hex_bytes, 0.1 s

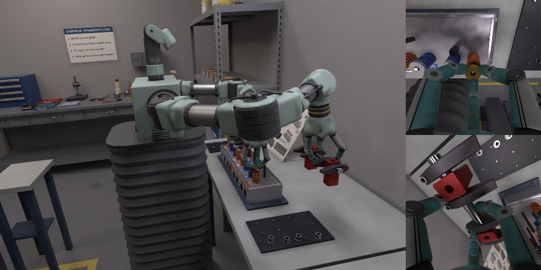R 357 370 747, 14 99 2, -63 8 77, 58, tips 0 -48 146, 9 6 146, -44 27 146. L 182 467 915, 0 100 0, 64 0 -77, 22, tips 0 19 144, 18 -9 145, -15 -8 145. Base. Camera 625, -2 34 94, 100 6 0

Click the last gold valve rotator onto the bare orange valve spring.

800800800800800800B268008008008008008008008008007F9808816800800800F35800800800800800800800800800800800800
